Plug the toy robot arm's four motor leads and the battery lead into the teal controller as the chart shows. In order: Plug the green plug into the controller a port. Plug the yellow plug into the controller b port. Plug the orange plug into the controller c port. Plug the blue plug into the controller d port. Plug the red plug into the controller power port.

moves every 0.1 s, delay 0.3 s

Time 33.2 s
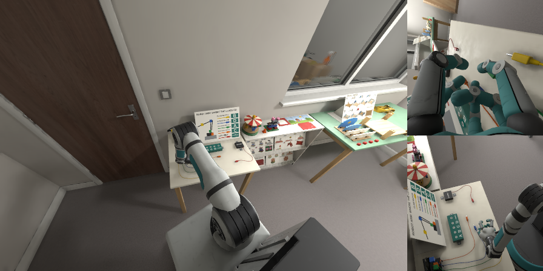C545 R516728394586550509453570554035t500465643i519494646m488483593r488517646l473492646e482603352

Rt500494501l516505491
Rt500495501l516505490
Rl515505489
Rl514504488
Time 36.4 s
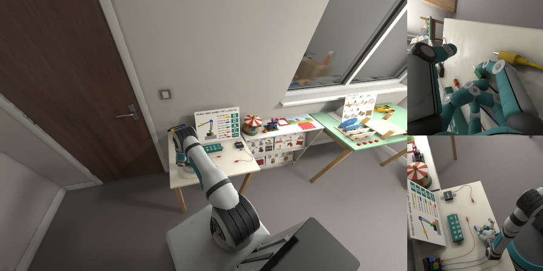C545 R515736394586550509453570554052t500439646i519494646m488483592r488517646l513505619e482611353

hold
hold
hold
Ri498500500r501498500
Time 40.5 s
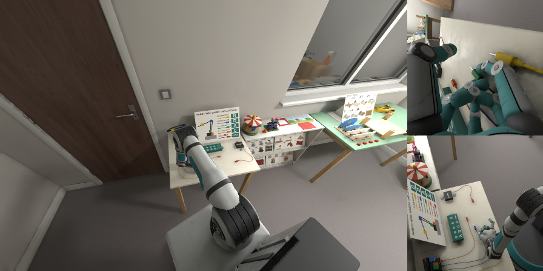C545 R515737393585552510451569554050t500439646i517494647m488482591r489514647l514505619e482610353

Ri494504499r506496499
Ri500503501r503501501
hold
Rr503502501
Ri501503500
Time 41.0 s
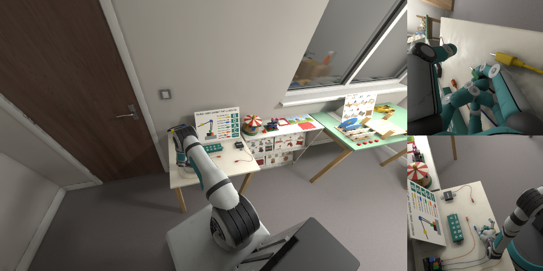C545 R515737393585552510451569554047t500439646i513496648m488482592r493511648l514505619e482610353

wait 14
Ri484505491r508487491
hold
hold
Ri487506492r510490492
Ri488507492r511491492
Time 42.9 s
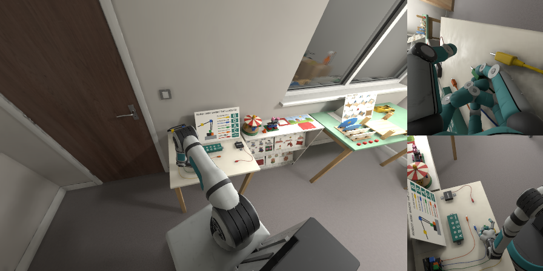C545 R515737393585552510451569554047t500439646i513496648m488482592r493510648l514505619e482610353

hold
hold
hold
hold
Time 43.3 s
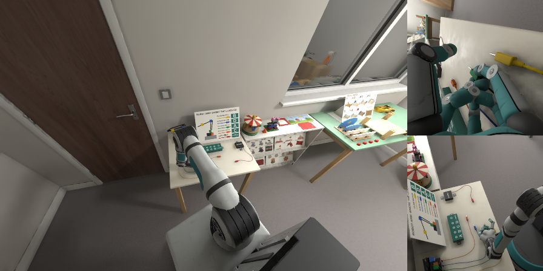C545 R515737393584553510451569554046t500439646i510494647m488482591r492508647l514505619e482610353

hold
R501499500
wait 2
R501498499
hold
R501498500
R501498500
hold
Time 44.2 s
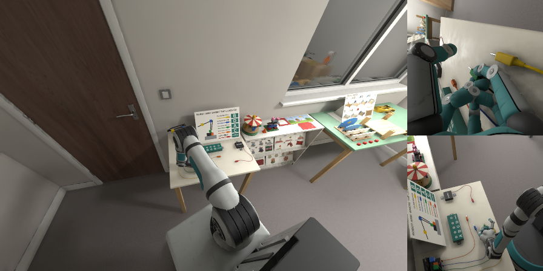C545 R515737393585552510451569554046t500439646i510494647m488482591r492508647l514505619e482610353

hold
R501499499
hold
hold
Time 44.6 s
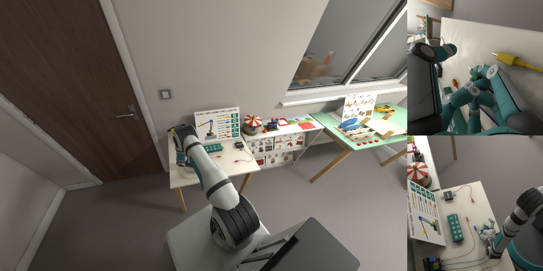C545 R515736393585552510451569554046t500439646i510494647m488482592r492508647l514505619e482610353

hold
Rt500491500
hold
hold
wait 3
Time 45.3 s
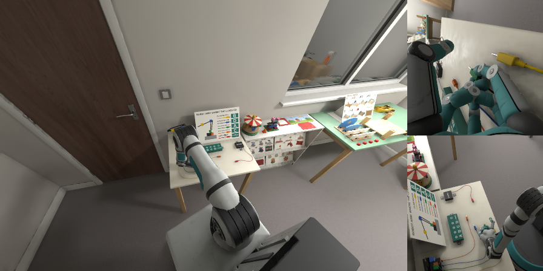C545 R515736393585552510451569554051t500432647i510494647m488482592r492508647l514505619e482609353

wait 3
R501498500
R501496500
R501495500
R501494500
R501492500
R500491501500500501500
R500490502501502504500
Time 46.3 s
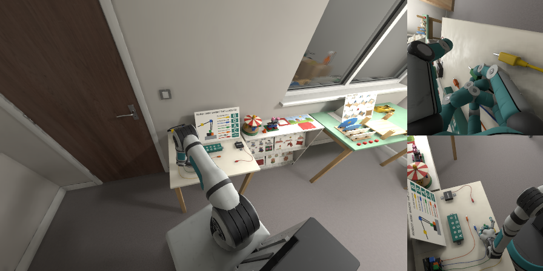C545 R515735393585552510451569554052t500430646i510494647m488482592r492508647l514505619e482608353

R501489503502503507500
R501488504502503510500
R500488504503504511500
R500487506503505512500
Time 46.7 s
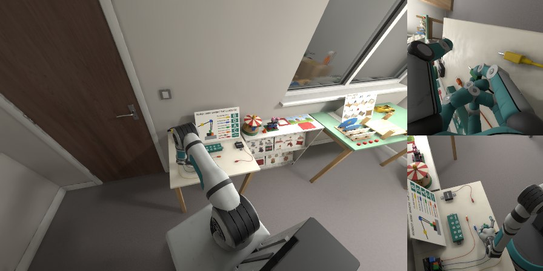C545 R515732394583555509450567555052t500430646i510494647m488482592r492508647l514505619e483604353

R499487508503505513500
R500487509503505513500
R500488509503504512500
R500489510504504512500
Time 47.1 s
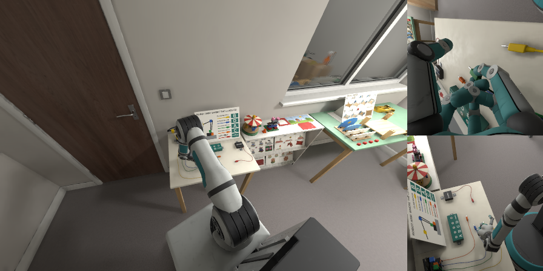C545 R515727396574567507443556560052t500430646i510494647m488482592r492508647l514505619e488593352

R499489511504505513500
R499490512503505513500
R499491512503505513500
R499492512503505513500
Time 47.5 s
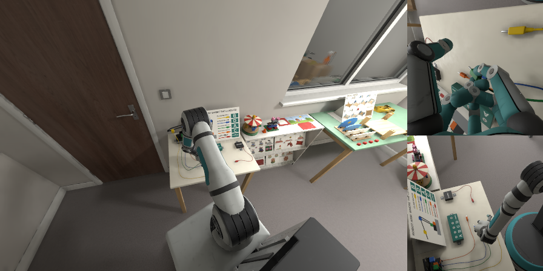C545 R514723400561579507438541567052t500430646i510494647m488482592r492508647l514505619e495583351

R498492513503504513500
R498493513503504512500
R499494514504505512500
R498495514504505513500
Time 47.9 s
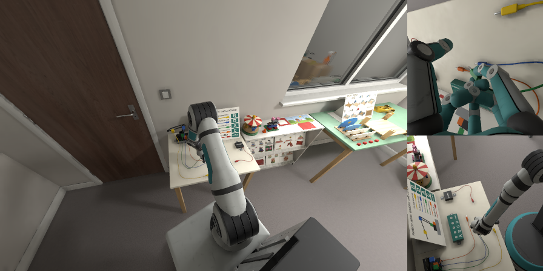C545 R512719406544589507437526573052t500430646i510494647m488482592r492508647l514505619e502577350

R498495515503504513500
R498495515503504513500
R497496515504505513500
R497497515504505513500
